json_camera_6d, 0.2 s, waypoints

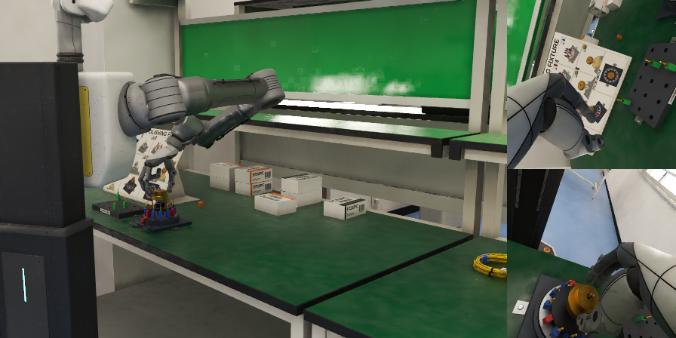R -309 67 1882, 1 99 14, -91 7 -40, 50, tips 13 17 134, 26 83 135, 7 84 135, -11 43 68. L -608 -29 2069, -13 76 64, -91 16 -37, 10, tips 15 -32 134, 17 -70 135, 7 -47 80, -11 -44 71. Base. Camera 515, 0 -98 -18
{"right": {"position": [-0.309, 0.067, 1.882], "rotation": [0.407, 0.123, -0.905, -0.913, 0.069, -0.401], "gripper": 0.050, "thumb": [0.013, 0.017, 0.134], "index": [0.026, 0.083, 0.135], "middle": [0.007, 0.084, 0.135], "ring": [-0.011, 0.043, 0.068]}, "left": {"position": [-0.608, -0.029, 2.069], "rotation": [0.387, 0.628, -0.675, -0.914, 0.161, -0.373], "gripper": 0.010, "thumb": [0.015, -0.032, 0.134], "index": [0.017, -0.070, 0.135], "middle": [0.007, -0.047, 0.080], "ring": [-0.011, -0.044, 0.071]}, "base": [0.000, 0.000, 0.000]}

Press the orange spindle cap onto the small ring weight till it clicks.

{"right": {"position": [-0.308, 0.066, 1.882], "rotation": [0.407, 0.124, -0.905, -0.913, 0.068, -0.401], "gripper": 0.050, "thumb": [0.013, 0.017, 0.134], "index": [0.026, 0.083, 0.135], "middle": [0.007, 0.084, 0.135], "ring": [-0.011, 0.044, 0.071]}, "left": {"position": [-0.607, -0.029, 2.069], "rotation": [0.391, 0.624, -0.677, -0.910, 0.156, -0.383], "gripper": 0.011, "thumb": [0.016, -0.032, 0.134], "index": [0.016, -0.071, 0.135], "middle": [0.007, -0.047, 0.079], "ring": [-0.011, -0.044, 0.070]}, "base": [0.000, 0.000, -0.001]}
